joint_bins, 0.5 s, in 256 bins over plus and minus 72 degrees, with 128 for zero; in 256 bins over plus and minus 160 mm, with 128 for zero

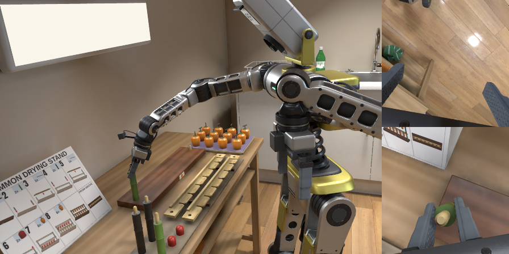R joints 79 29 -97 67 -113 54 44, 638 -180 927, 46 3 -89, 7 -100 0, 26. L joints 105 108 -78 134 -74 112 -151, 219 400 1131, 0 0 -100, 0 100 0, 110. Torso joints 486. Base. Camera 477 1035 1489, -7 -95 -31, -99 10 -9

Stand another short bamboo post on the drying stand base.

129 129 127 129 129 129 129 122 128 128 128 128 128 128 128 255 129 128 128 128
